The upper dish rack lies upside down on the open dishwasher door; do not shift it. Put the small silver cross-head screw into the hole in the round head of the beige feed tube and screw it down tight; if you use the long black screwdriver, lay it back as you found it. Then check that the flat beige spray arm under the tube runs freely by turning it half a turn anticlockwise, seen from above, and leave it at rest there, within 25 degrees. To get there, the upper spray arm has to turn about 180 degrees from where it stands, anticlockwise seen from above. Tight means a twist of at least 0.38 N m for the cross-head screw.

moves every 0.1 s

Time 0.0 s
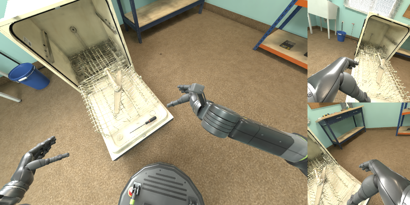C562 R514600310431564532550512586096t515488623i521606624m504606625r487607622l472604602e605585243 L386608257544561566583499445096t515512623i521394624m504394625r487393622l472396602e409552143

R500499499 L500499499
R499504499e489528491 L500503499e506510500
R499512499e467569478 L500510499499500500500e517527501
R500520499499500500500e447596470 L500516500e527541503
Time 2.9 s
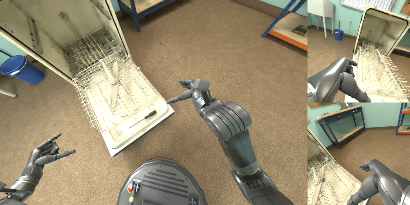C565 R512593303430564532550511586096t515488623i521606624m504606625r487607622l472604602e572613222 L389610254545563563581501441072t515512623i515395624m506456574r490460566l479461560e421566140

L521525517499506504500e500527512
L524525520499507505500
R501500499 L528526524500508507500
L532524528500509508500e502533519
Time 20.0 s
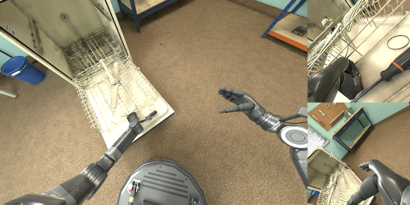C565 R561605297407524527531515594096t515488623i521606624m504606625r487607622l472604602e606599183 L441700304490599504549508413000t518462605i519445607m507456574r490459566l479461559e422619219

Li500504501
Lt500499501i500504501
Lt500502500i500501500
Lt500499499i500502499m500500498r500500498l500500498
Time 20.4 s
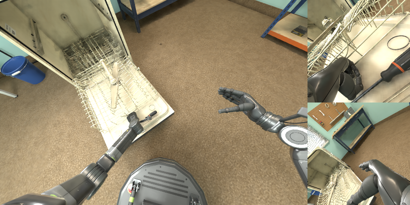C565 R561605297407524527531515594096t515488623i521606624m504606625r487607622l472604602e606599183 L441700304490599504549509413000t518462605i519447607m507456574r490459566l479461559e422619219

L499502499499500502500m500500497r500500497
L500501499498500504500t500497499i500503499l501500497
L500501499498499504500m500500497r500500497
L500501499498499504500m500500497r500500497l501499498
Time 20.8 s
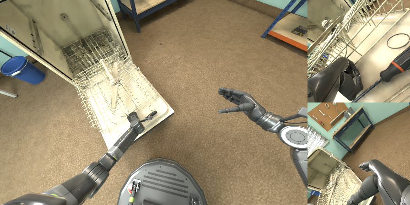C565 R561605297407524527531515594096t515488623i521606624m504606625r487607622l472604602e606599183 L441700304486599502549509413000t517462605i519448607m507456570r490460562l479461556e424619220

L500500499498500504500m500500497l500500498
L500500498498500504500m500500497r500500497l500500498
L500500498498500503500
L500500498498500503500m500500497r500499498l500499498e501500506
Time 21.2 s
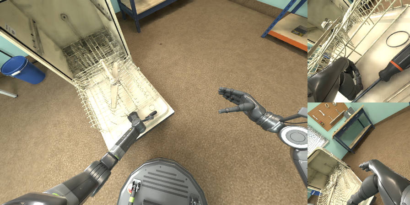C565 R561605297407524527531515594096t515488623i521606624m504606625r487607622l472604602e606599183 L441700304481598500549509413000t517462605i519448607m507456567r490460559l479460554e425619221

L500500499498500503500
L500500500499500503500
L500500499499499503500r500499499l500499499
L500499499499499503500
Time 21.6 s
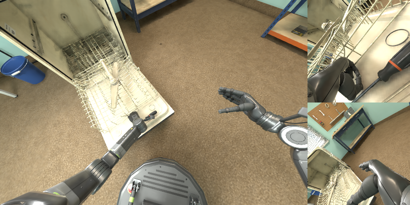C565 R561605297407524527531515594096t515488623i521606624m504606625r487607622l472604602e606599183 L441700304477597498549510413000t517462605i519448607m507456565r490458558l478459552e426619223

L500496498500500504500
L501493498502500504500
L503490497505500504500
L504488495506500504500
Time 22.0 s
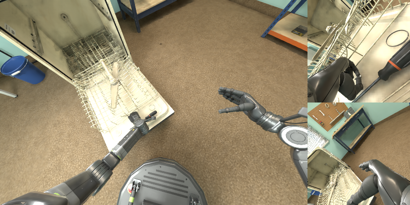C565 R561605297407524527531515594096t515488623i521606624m504606625r487607622l472604602e606599183 L442697303471596502548516414000t517461605i519448607m507456565r490458557l478459552e427619222

L505483493507500505500
L506477492507499506500
L507469490506500505500
L506465491505500503500
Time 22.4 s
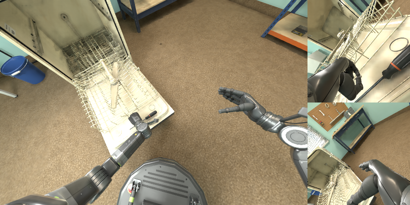C565 R561605297407524527531515594096t515488623i521606624m504606625r487607622l472604602e606599183 L444686300465593510547527416000t517461605i519448607m507456565r490458557l478459552e427620216

L502475494
L500489497
hold
hold
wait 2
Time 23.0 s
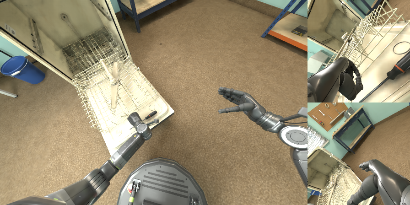C565 R561605297407524527531515594096t515488623i521606624m504606625r487607622l472604602e606599183 L444682299464593512547529416000t517461605i519448607m507456565r490458557l478459552e426619213

L502478497502500497500e491498495
L503457495503500493500
L501448495504500491500
L496453499505499490500
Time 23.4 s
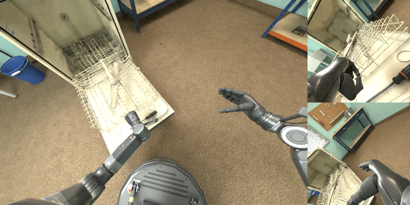C565 R561605297407524527531515594096t515488623i521606624m504606625r487607622l472604602e606599183 L445669298471595515549528418000t517461605i519448607m507456565r490458557l478459552e421618209

L490460507506499488500
L485466514508500485500e476492497
L483470519509500483500e473491500
L481473521509499482500e475490501
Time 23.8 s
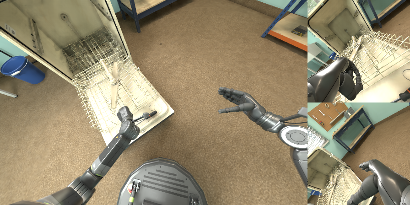C565 R561605297407524527531515594096t515488623i521606624m504606625r487607622l472604602e606599183 L441654303490596525555526421000t517461605i519448607m507456565r490458557l478459552e412615207

L480474523509499482500t501498500
L480473523509500483500
L481474522509500483500
L480474523509499483500
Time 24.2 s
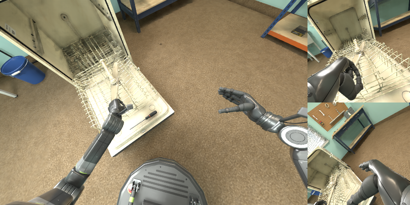C565 R561605297407524527531515594096t515488623i521606624m504606625r487607622l472604602e606599183 L434644313514592537562521424000t518461606i519448607m507456565r490458557l478459552e403611208

L480475523509499483500t501497499i501504498
L480475524509499483500
L480479525509500483500e482489507
L480484526509500483500e484490508
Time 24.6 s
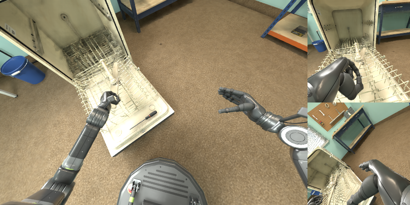C565 R561605297407524527531515594096t515488623i521606624m504606625r487607622l472604602e606599183 L427634323534581548567515427000t518461606i519448608m507456565r490458557l478459552e396607209

L478489528509499482500e488492509
L478494528509499482500e491494511
L478499528509499483500
L478503529509499483500
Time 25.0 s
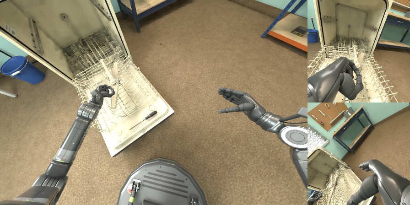C565 R561605297407524527531515594096t515488623i521606624m504606625r487607622l472604602e606599183 L419631335552564557570507429000t518461606i519448608m507456565r490458557l478459552e392604214

L478505530509499483500
L478507530509500483500
L478509529509500483500
L479509529509499484500
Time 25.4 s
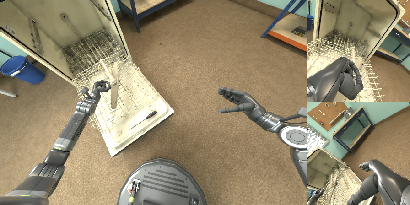C565 R561605297407524527531515594096t515488623i521606624m504606625r487607622l472604602e606599183 L411633348565541564571498429000t518461606i519448608m507456565r490458557l478459552e388600224

L483510526507499486500
L488511524506499489500
L493512521503499493500
L498513518
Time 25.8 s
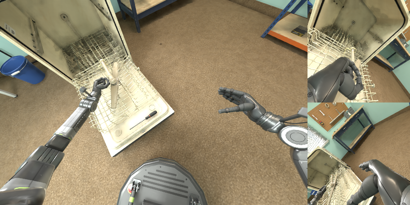C565 R561605297407524527531515594096t515488623i521606624m504606625r487607622l472604602e606599183 L406637359570524568571493430000t518461606i519448608m507456565r490458557l478459552e387595237

L501512517500500500500
L502512514
L502507509
hold
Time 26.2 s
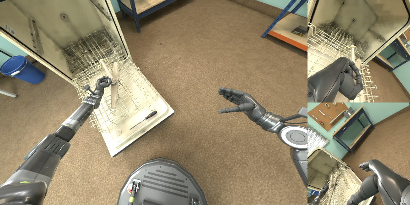C565 R561605297407524527531515594096t515488623i521606624m504606625r487607622l472604602e606599182 L406642364570524568571493430000t518462606i519448608m507456565r490458557l478459552e390594246

hold
hold
hold
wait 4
L501500504
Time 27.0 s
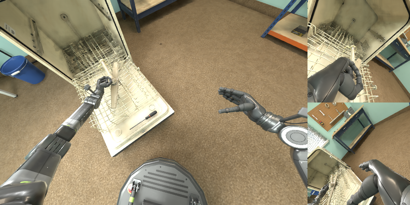C565 R561605297407524527531515594096t515488623i521606624m504606625r487607622l472604602e606599183 L406642365570524568571493430000t518462606i519448608m507456565r490458557l478459552e390595246

L501502509
L500503511
L499503510
L500503507
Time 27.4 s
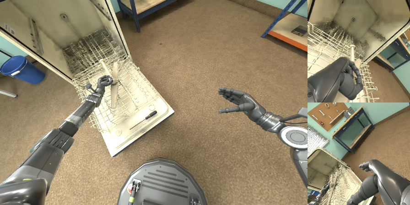C565 R561605297407524527531515594096t515488623i521606624m504606625r487607622l472604602e606599183 L406644369570524568571493430000t518462606i519448608m507456565r490458557l478459552e393594252

L501503504
L500504502
L499503502
hold
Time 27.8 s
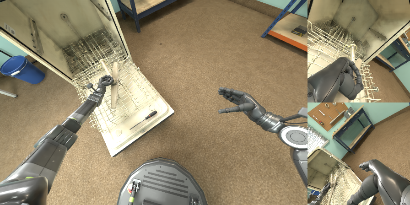C565 R561605297407524527531515594096t515488623i521606624m504606625r487607622l472604602e606599182 L406646370570524568571493430000t518462606i519448608m507456565r490458557l478459552e396593255

L500499500
hold
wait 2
L500499499
L500500499
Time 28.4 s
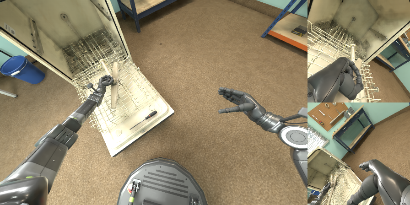C565 R561605297407524527531515594096t515488623i521606624m504606625r487607622l472604602e606599182 L406646370570524568571493430000t518462606i519448608m507456565r490458557l478459552e396593255

hold
L501499499
L501499499
Lt500498499i500503498l501500501
